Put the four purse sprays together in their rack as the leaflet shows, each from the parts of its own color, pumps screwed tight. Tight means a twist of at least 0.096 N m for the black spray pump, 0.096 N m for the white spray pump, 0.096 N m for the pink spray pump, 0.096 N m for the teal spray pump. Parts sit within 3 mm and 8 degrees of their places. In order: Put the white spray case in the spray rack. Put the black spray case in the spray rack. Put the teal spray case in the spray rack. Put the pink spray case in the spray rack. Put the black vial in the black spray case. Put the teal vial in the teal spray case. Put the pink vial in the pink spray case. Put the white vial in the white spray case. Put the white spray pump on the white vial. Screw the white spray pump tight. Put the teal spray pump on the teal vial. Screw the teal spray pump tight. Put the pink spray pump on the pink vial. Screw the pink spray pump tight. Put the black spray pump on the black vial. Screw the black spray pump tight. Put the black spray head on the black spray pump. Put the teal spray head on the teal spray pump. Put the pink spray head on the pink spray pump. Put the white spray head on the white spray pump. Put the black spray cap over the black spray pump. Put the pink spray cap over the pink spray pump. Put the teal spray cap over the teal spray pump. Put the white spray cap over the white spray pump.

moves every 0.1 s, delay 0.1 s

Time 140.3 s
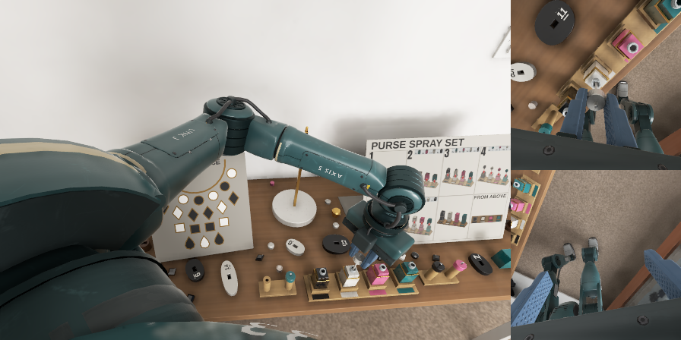C542 R607558252500600500574500432110e604489178 L561626316499600500555500416021e493559343 E542542

hold
hold
hold
L500509499
L500517499
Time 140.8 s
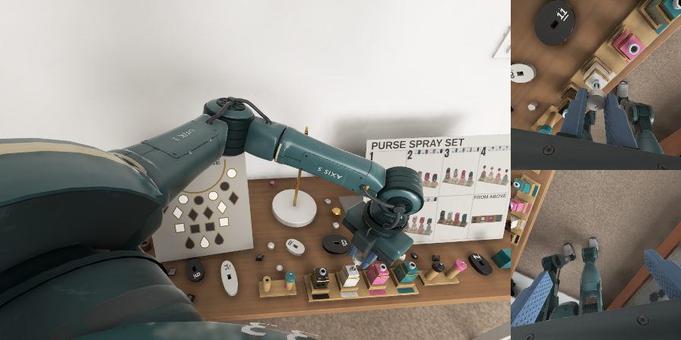C542 R607558252500600500574500432110e604489178 L561627317499600500555500416021e492559343 E542542

L499521499
L499519500
L500514500
L500508500
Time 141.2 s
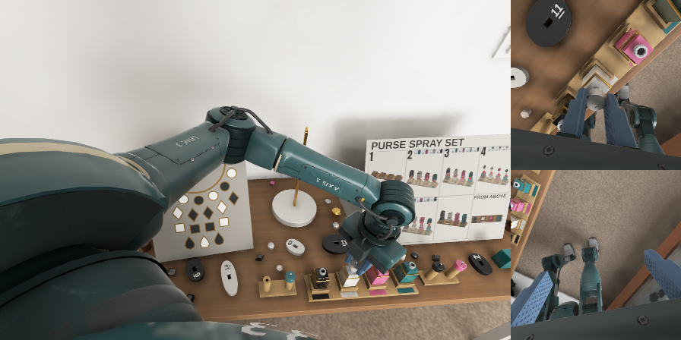C542 R607558252500600500574500432110e604489178 L561636317499600500555501416021e493564341 E542542

hold
hold
L500502500500514500500
L500502500500529499500
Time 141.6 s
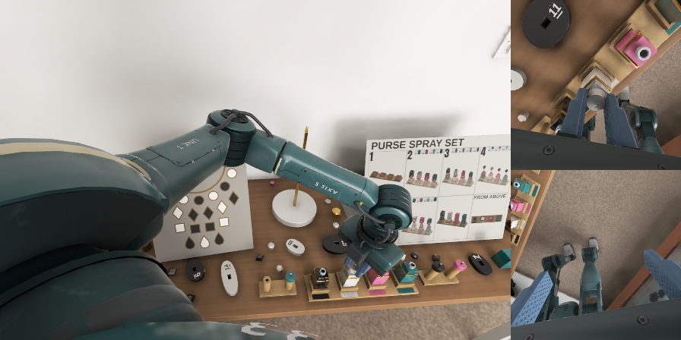C542 R607558252500600500574500432110e604489178 L561636317499600500555500416021e493564341 E542542

L500502500500534499500
L500502500500533500500
L500502500500520500500
L500502499500507500500
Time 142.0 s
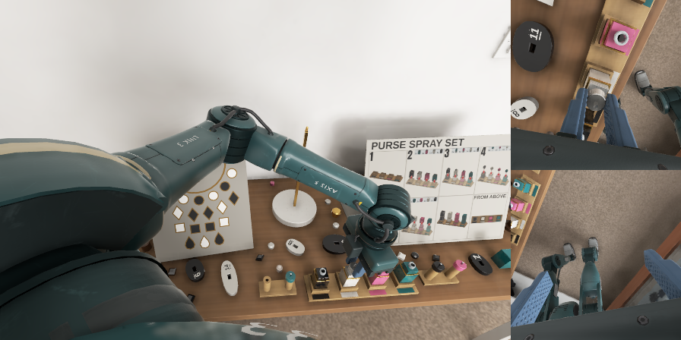C542 R607558252500600500574500432110e604489178 L561636317500600500509500400021e493562342 E542542

hold
hold
L500502500500501500514
L500502500500501500511
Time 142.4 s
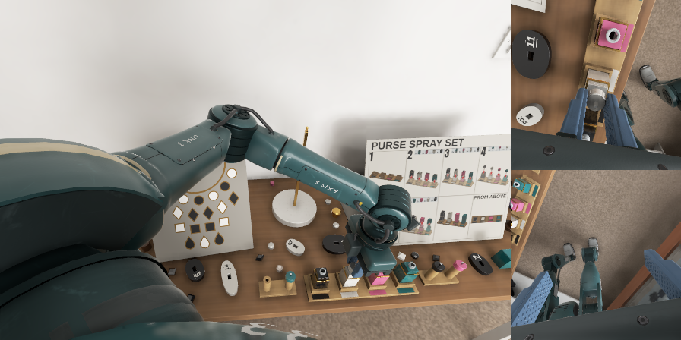C542 R607558252500600500574500432110e604489178 L561636317500600501506501400021e494562342 E542542

L500501500499500500500
hold
L499499500500496500500
L499499500500477500500
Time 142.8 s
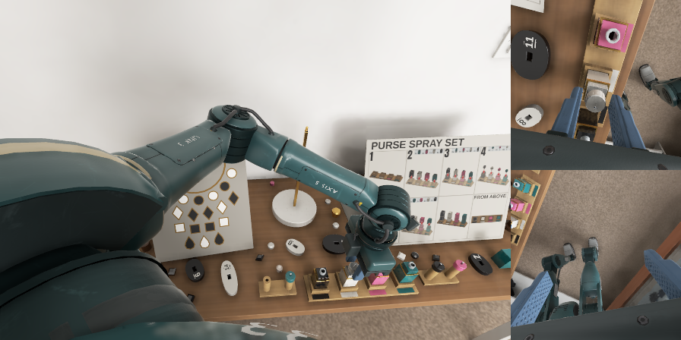C542 R607558252500600500574500432110e604489178 L561637316500600500506500400032e493562341 E542542

L500500500500457500500
L500500500501448500500
L500500499501446500500
L500500499500446500500
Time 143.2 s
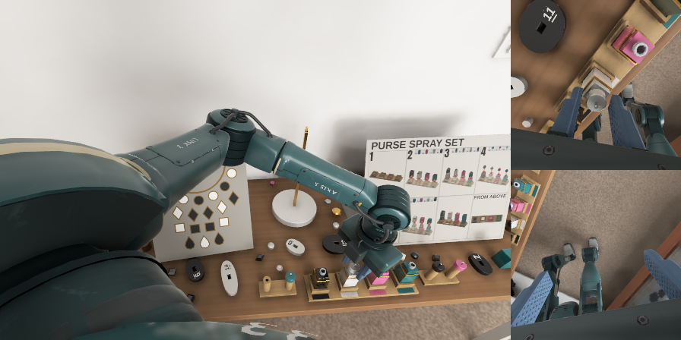C542 R607558252500600500574500432110e604489178 L561637317500600500556500417032e493564341 E542542

L500500500500446499500
L500500501501446500500
L500500500500446500500
L501500499500446500500
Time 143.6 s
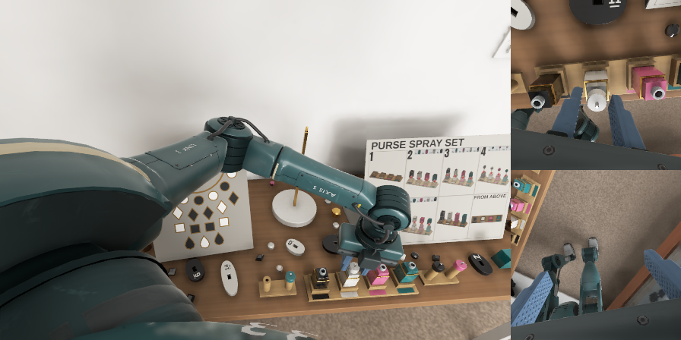C542 R607558252500600500574500432110e604489178 L561637316499600500600501495032e491569340 E542542

L500501500501446500500
L500500500501445499500
L500500500500446499500
L500500500500446500500
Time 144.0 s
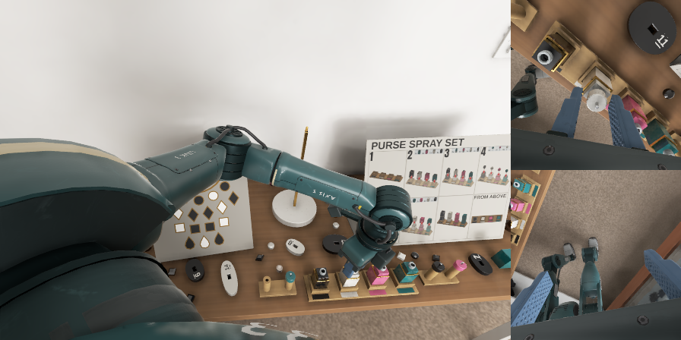C542 R607558252500600500574500432110e604489178 L561637316500600500579500562032e490572339 E542542

L500500499500446500500
L500500499501446500500
L500500500501446500500
L500500500500446500500
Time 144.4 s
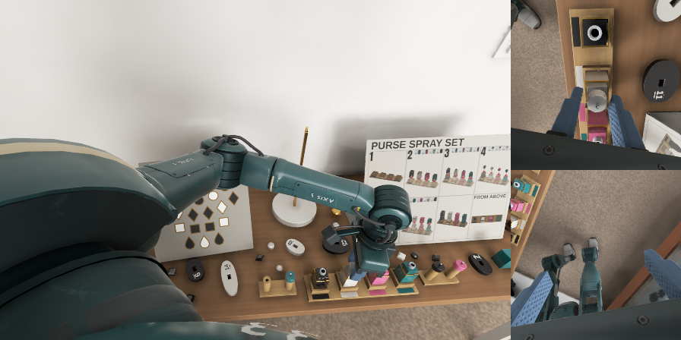C542 R607558252500600500574500432110e604489178 L561637316500600500499500600032e489577337 E542542

L500500500500446500500
L501500500501446500500
L501500500501445500500
L500500500500446500500
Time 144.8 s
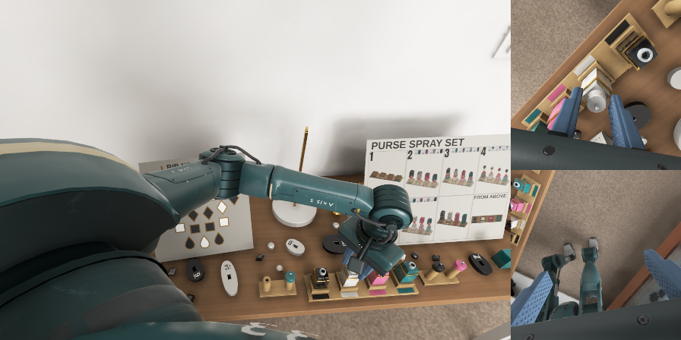C542 R607558252500600500574500432110e604489178 L561637316500600500433500574032e489581335 E542542

L499500500500446500500
L500500500501447500500
L501500500501449500500
L500500499500465500500
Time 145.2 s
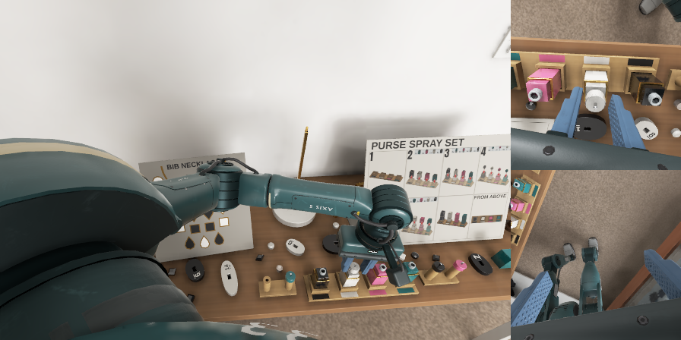C542 R607558252500600500574500432110e604489178 L561637316500600500400500502032e488586332 E542542

L500501500500482500500
L500500500500494500500
L500500500
L500500500500500500500
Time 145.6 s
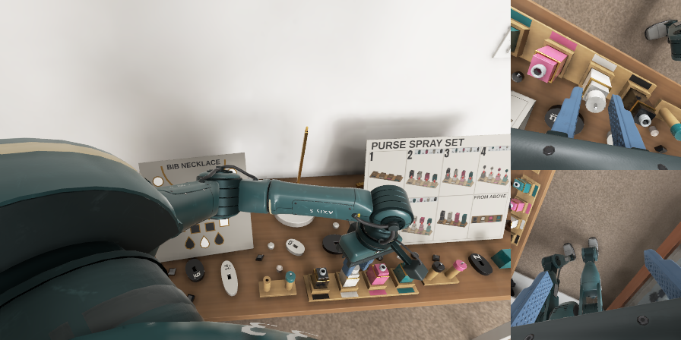C542 R607558252500600500574500432110e604489178 L561637316500600500405500468032e488588330 E542542

L500500500500500500468
hold
hold
hold
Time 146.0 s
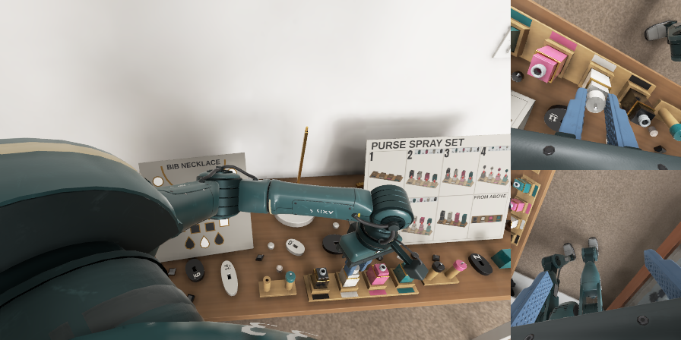C542 R607558252500600500574500432110e604489178 L561637316500600500405500468021e488588330 E542542

L500500500500504500500
L500500500500522500500
L500501500500542500500
L500501501500551499500
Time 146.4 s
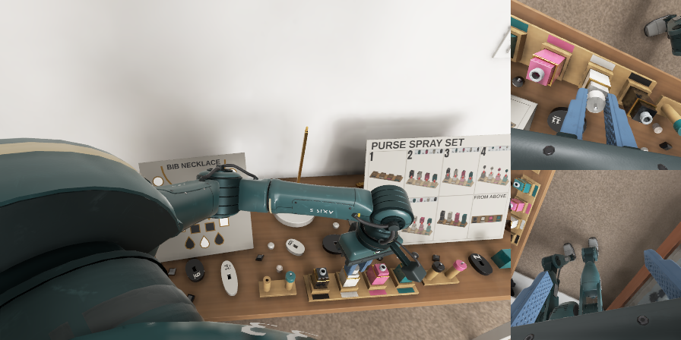C542 R607558252500600500574500432110e604489178 L561637316500600500402500482021e488587331 E542542

L500501501500553499500
L501501500500553500500
L501501500500553500500
L501501500499554500500
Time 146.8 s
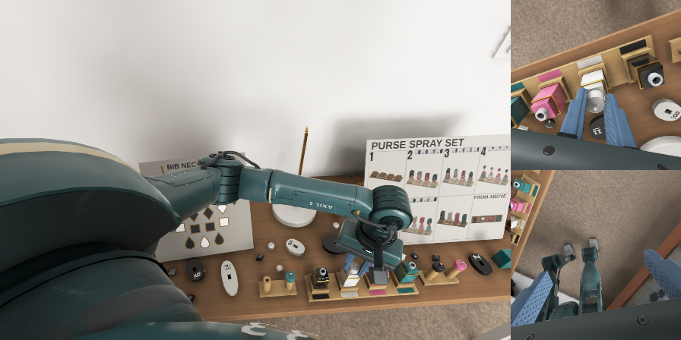C542 R607558252500600500574500432110e604489178 L561637316499600500423500564021e489580335 E542542

L500501500499554500500
L500501500499554500500
L500501500499553500500
L500501500499553500500
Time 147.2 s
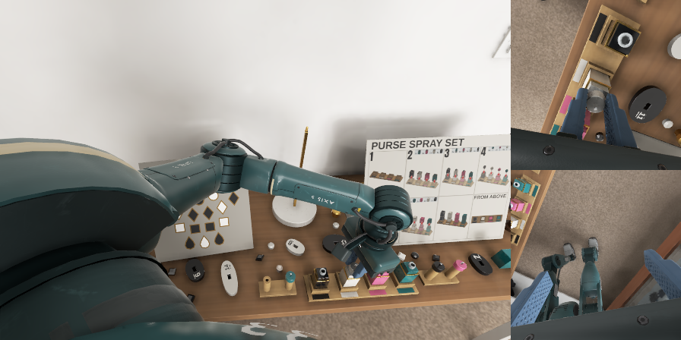C542 R607558252500600500574500432110e604489178 L561637316499600500485500599021e489576337 E542542

L500501499499553500500
L500501499499554500500
L500501499499553500500
L500501499499553500500
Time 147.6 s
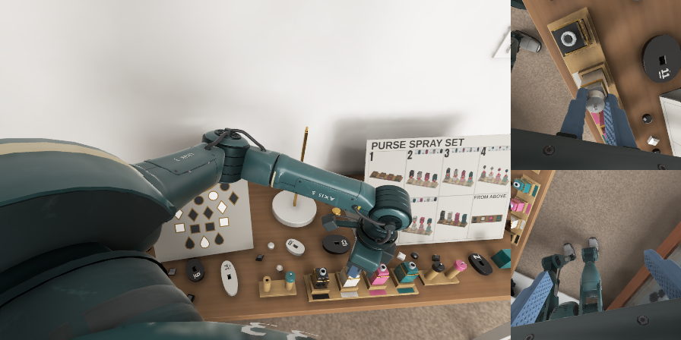C542 R607558252500600500574500432110e604489178 L561637317500600500568500573021e491571339 E542542

L500501499499554501500
L500501499499554501500
L499501499499554501500
L499501500499553501500
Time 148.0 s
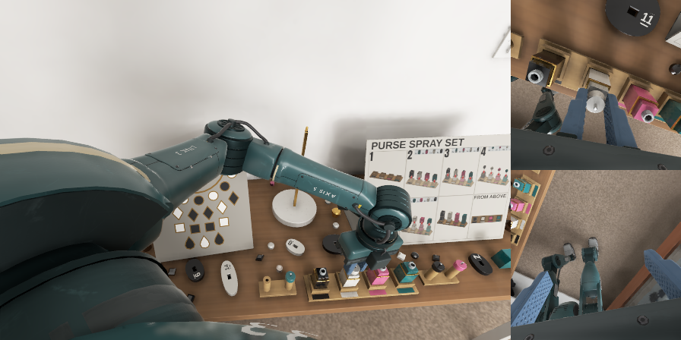C542 R607558252500600500574500432110e604489178 L561637317500600500599500512021e492568340 E542542

L499501500500553501500
L500501500500553500500
L500501500500553500500
L500501500500553501500
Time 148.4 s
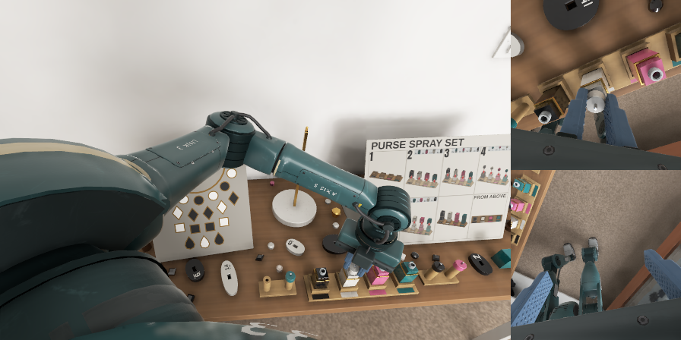C542 R607558252500600500574500432110e604489178 L561637316500600501577500437021e493564341 E542542

L500501500500554501500
L500501501500553500500
L499501501499550500500
L500501501500531500500
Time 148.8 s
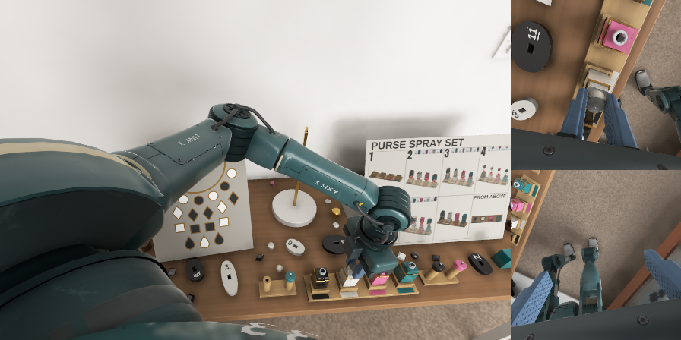C542 R607558252500600500574500432110e604489178 L561637316500600500507500400021e494561342 E542542

hold
hold
hold
L500501500500500500515
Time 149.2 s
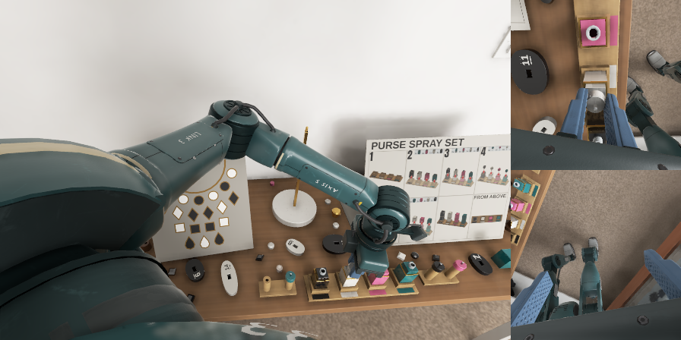C542 R607558252500600500574500432110e604489178 L561637316501600500480500402021e494560342 E542542

L500501500500500500511
hold
hold
L500499500500487500500
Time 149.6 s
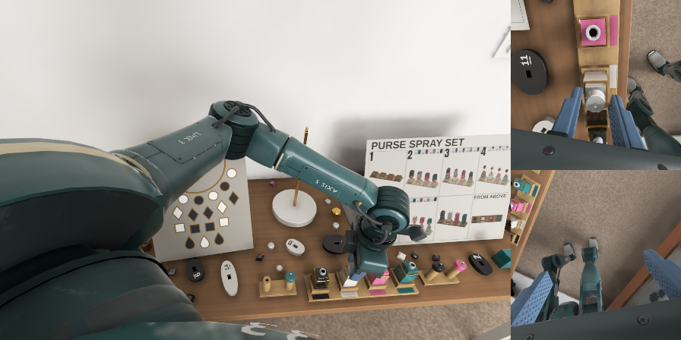C542 R607558252500600500574500432110e604489178 L561637316500600500480500402032e494560342 E542542

L500499500500466500500
L500500501501451500500
L500500501501447500500
L500500500500446500500
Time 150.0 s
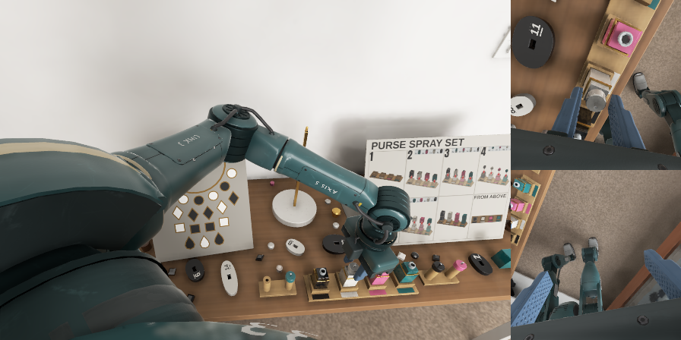C542 R607558252500600500574500432110e604489178 L561637316500600501533501406032e494562341 E542542

L500500500500446500500
L500500500501446499500
L500500500501446500500
L500500499500445500500
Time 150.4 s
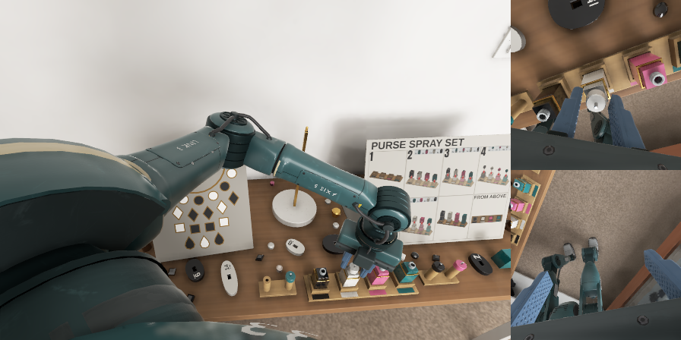C542 R607558252500600500574500432110e604489178 L561637316500600501591501460032e492565341 E542542

L500500499500446499500
L500500500500446499500
L500500500500446500500
L500501500500446500500
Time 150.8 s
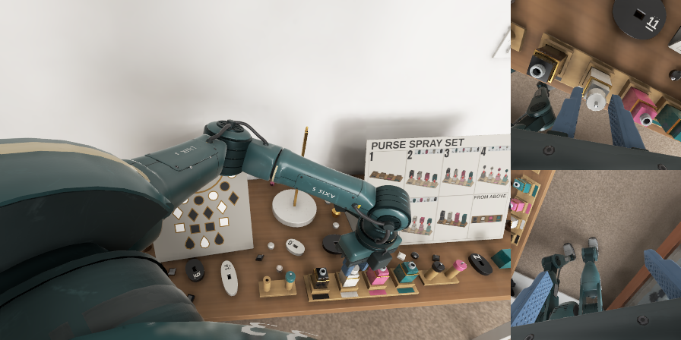C542 R607558252500600500574500432110e604489178 L561637316500600500592500540032e491569340 E542542

L501500500501447500500
L500500500501446500500
L500500500500446500500
L500500500500445500500
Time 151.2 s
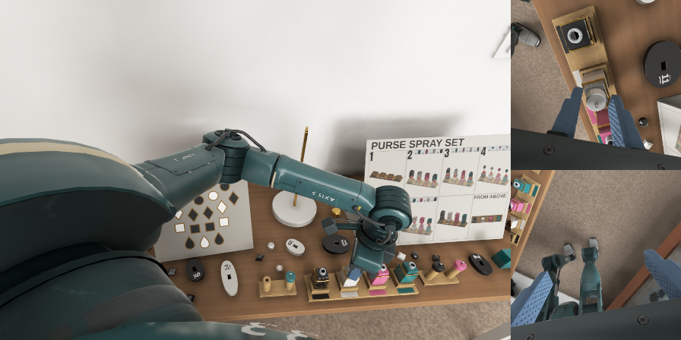C542 R607558252500600500574500432110e604489178 L561637316500600499525501597032e490574338 E542542

L500500500501445500500
L500500499501447500500
L500500499500447499500
L500500500500446499500
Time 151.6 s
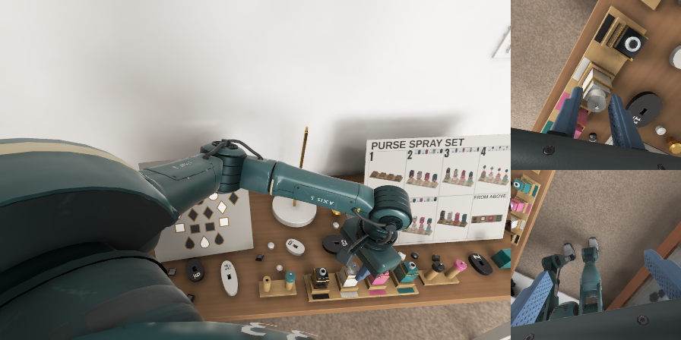C542 R607558252500600500574500432110e604489178 L561637316500600500455500589032e489577337 E542542

L500500500501446500500
L501500499500447500500
L501500500500446500500
L500500501500456500500
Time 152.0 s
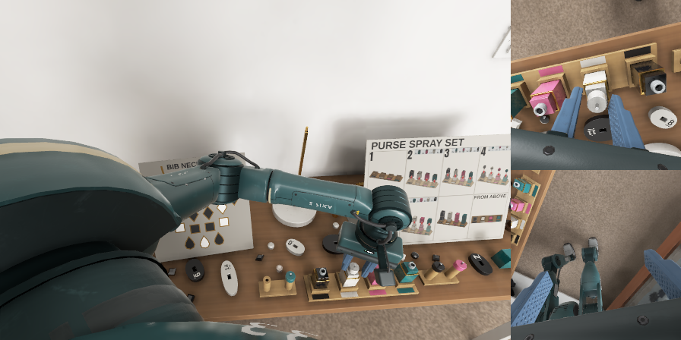C542 R607558252500600500574500432110e604489178 L561637316501600499404501528032e488582334 E542542

L500500500500474500500
L500500500500489500500
hold
hold
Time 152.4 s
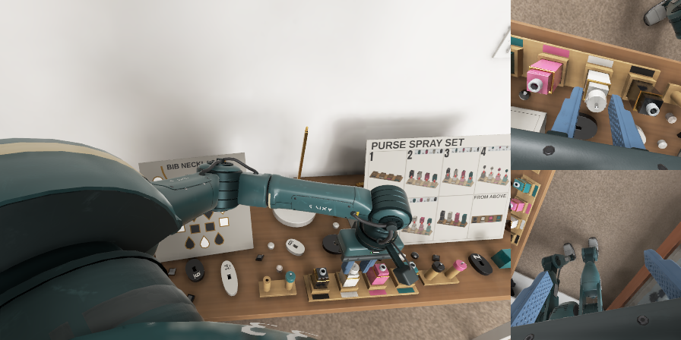C542 R607558252500600500574500432110e604489178 L561637316501600499400501493032e487585332 E542542

L500500500500500500468
hold
hold
hold
